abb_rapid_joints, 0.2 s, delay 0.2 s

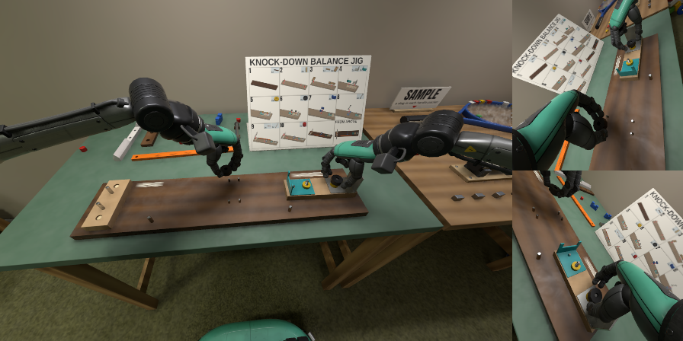R joints 82 86 -79 127 -102 50 -167, 448 -251 73, 0 0 -100, 85 52 0, 36, tips 15 21 124, 24 71 125, 7 73 125, -10 40 66, -21 39 60. L joints 92 47 -83 116 75 -60 21, 471 34 107, 0 1 -100, -64 77 1, 23, tips 16 -27 125, 24 -64 125, 7 -66 126, -10 -41 61, -21 -40 56. Torso joints 231. Base. Head -5 38. Camera 146 -8 432, 69 -7 -72, -9 -100 1
T_ROB_R: MoveAbsJ [81.7,85.9,-78.9,127.0,-102.0,50.1,-167.3], vmax, fine, tool0;
T_ROB_R: g_MoveTo 35.5;
T_ROB_R: Set_thumb [15.2,21.5,124.4];
T_ROB_R: Set_index [24.0,71.5,125.4];
T_ROB_R: Set_middle [6.7,72.6,125.2];
T_ROB_R: Set_ring [-9.9,40.2,66.1];
T_ROB_R: Set_little [-21.1,38.8,59.8];
T_ROB_L: MoveAbsJ [92.2,47.3,-82.7,116.1,75.1,-59.9,21.5], vmax, fine, tool0;
T_ROB_L: g_MoveTo 23.2;
T_ROB_L: Set_thumb [15.6,-27.0,124.5];
T_ROB_L: Set_index [24.0,-64.2,125.5];
T_ROB_L: Set_middle [6.7,-66.3,125.8];
T_ROB_L: Set_ring [-9.9,-41.4,61.4];
T_ROB_L: Set_little [-21.4,-39.6,55.7];
Set_torso [230.6];
Set_base [0.0,0.0,0.0];
Set_head [-5.1,37.9];

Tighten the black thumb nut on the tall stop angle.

T_ROB_R: MoveAbsJ [81.7,85.8,-78.9,126.9,-102.1,50.1,-167.1], vmax, fine, tool0;
T_ROB_R: g_MoveTo 25.8;
T_ROB_R: Set_thumb [15.2,25.8,124.3];
T_ROB_R: Set_index [23.9,65.9,125.3];
T_ROB_R: Set_middle [6.7,67.5,125.2];
T_ROB_R: Set_ring [-9.9,40.4,65.8];
T_ROB_R: Set_little [-21.3,39.3,59.5];
T_ROB_L: g_MoveTo 8.0;
T_ROB_L: Set_thumb [15.6,-31.2,123.6];
T_ROB_L: Set_index [23.7,-63.0,125.2];
T_ROB_L: Set_middle [6.6,-63.4,124.8];
T_ROB_L: Set_ring [-10.0,-41.5,60.8];
T_ROB_L: Set_little [-21.2,-39.5,55.8];
